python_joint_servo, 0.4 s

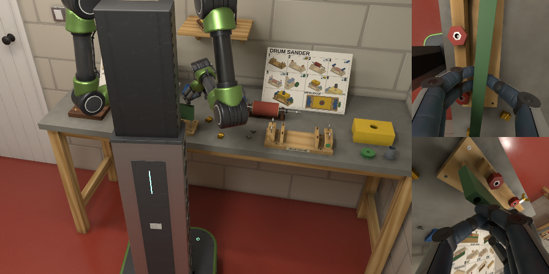R joints -21 -33 130 -15 -65 -98, 325 -91 159, 17 52 -84, -69 67 27, 0, tips 0 2 141, 12 0 145, -12 0 144. L joints -48 -14 116 -27 -74 -147, 341 18 133, 0 13 -99, 97 -24 -3, 11, tips 0 14 145, 12 -14 146, -12 -14 146. Torso joints 813. Base. Camera -1235 -276 1102, 80 6 -59, 6 -100 -1
right.servo_j([-0.368, -0.584, 2.277, -0.264, -1.135, -1.716])
right.gripper.move(0.000)
right.move_thumb(0.000, 0.002, 0.141)
right.move_index(0.012, 0.000, 0.145)
right.move_middle(-0.012, 0.000, 0.144)
left.servo_j([-0.843, -0.245, 2.029, -0.465, -1.285, -2.569])
left.gripper.move(0.011)
left.move_thumb(0.000, 0.014, 0.145)
left.move_index(0.012, -0.014, 0.146)
left.move_middle(-0.012, -0.014, 0.146)
torso.move(0.813)
base.move(0.000, 0.000, 0.000)

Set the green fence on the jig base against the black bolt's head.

right.servo_j([-0.367, -0.580, 2.253, -0.266, -1.115, -1.711])
right.move_thumb(0.000, 0.019, 0.130)
right.move_index(0.012, -0.015, 0.135)
right.move_middle(-0.012, -0.014, 0.136)
left.servo_j([-0.847, -0.245, 2.009, -0.470, -1.269, -2.557])
left.gripper.move(0.000)
left.move_thumb(0.000, -0.015, 0.128)
left.move_index(0.012, 0.015, 0.129)
left.move_middle(-0.012, 0.012, 0.133)
